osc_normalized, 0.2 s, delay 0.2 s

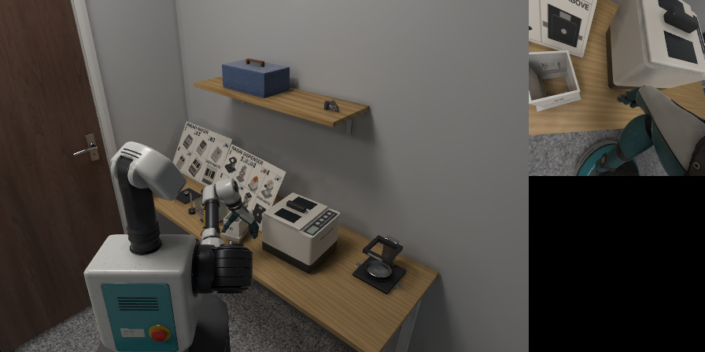R 582 -150 894, -9 31 -95, 27 -91 -32, 96, tips 15 -15 122, 21 106 124, 4 109 124, -13 109 120, -28 107 101. Base. Camera -623 -268 1804, 88 1 -48, 1 -100 0

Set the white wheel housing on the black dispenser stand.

[0.154, 0.040, 0.084, -0.046, -0.069, 0.198, -1.00, 0.000, 0.000, 0.000, 0.000, 0.000, 0.000, 0.000, 0.000, 0.000, 0.000, 0.000, 0.000, 0.000, 0.000, 0.000, 0.000, 0.000, 0.000]
